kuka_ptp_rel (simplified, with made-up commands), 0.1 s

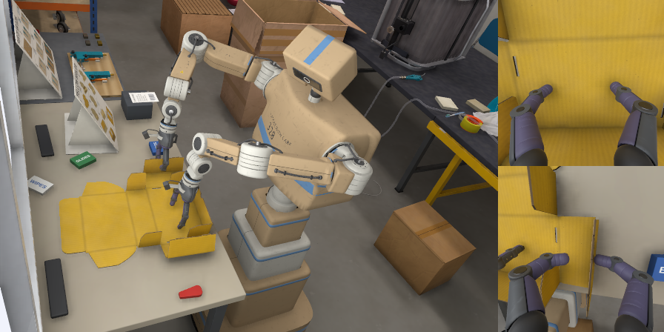R joints 104 36 -120 103 -52 1 -108, 431 -224 851, 16 20 -97, -8 -97 -21, 35, tips 0 -25 130, 0 26 131. L joints 95 -17 -117 65 -64 3 -99, 431 -10 818, 21 0 -98, -7 -100 -1, 92, tips 0 55 146, 0 -54 147. Torso joints 472. Base. Camera 862 961 1942, -44 -64 -62, -89 41 21

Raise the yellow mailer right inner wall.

R: GRIP(32.7)
L: GRIP(77.9)
